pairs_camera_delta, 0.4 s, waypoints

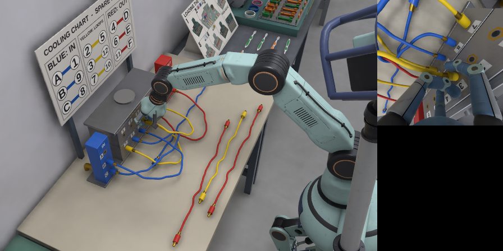R -158 -12 1457, -32 53 78, -85 -53 1, 28, tips 0 28 101, 16 9 142, -16 9 142. Base. Camera 2014, -1 -69 -72

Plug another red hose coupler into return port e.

position x=+7 y=-4 z=-4 grip=+7 thumb thumb_x=+0 thumb_y=-20 thumb_z=+21 index index_x=+14 index_y=+8 index_z=-6 middle middle_x=-13 middle_y=+8 middle_z=-6
